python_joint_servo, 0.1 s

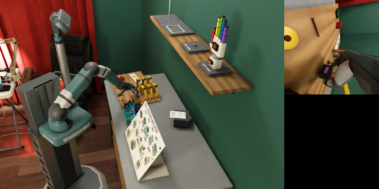R joints -90 53 88 -16 -59, 78 724 51, 51 49 -71, -69 73 0, 21, tips 15 21 124, 15 71 125, 6 43 65. Torso joints 602. Base. Camera 1204 -580 1258, -52 63 -58, 77 64 0
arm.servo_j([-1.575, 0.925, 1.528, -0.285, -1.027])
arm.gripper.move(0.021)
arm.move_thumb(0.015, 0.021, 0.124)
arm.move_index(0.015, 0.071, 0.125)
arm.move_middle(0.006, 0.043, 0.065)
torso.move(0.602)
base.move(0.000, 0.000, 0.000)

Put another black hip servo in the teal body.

arm.servo_j([-1.573, 0.875, 1.542, -0.248, -1.027])
arm.gripper.move(0.006)
arm.move_thumb(0.016, 0.040, 0.119)
arm.move_index(0.017, 0.052, 0.120)
arm.move_middle(0.006, 0.043, 0.064)
